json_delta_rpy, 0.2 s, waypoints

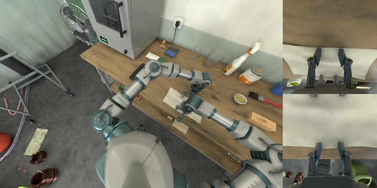R 428 -33 919, 15 2 -99, 14 -99 0, 47. L 558 -15 917, -7 -1 -100, 13 -99 0, 48. Base. Camera 83 41 1590, 34 31 -89, 66 -75 0

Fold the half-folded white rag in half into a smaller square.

{"right": {"position": {"x": 0.0, "y": -0.1, "z": -3.1}}, "left": {"position": {"x": 0.1, "y": 0.1, "z": -3.4}}, "base": {"forward": 0.6, "left": -0.1, "turn_left": 0.0}}
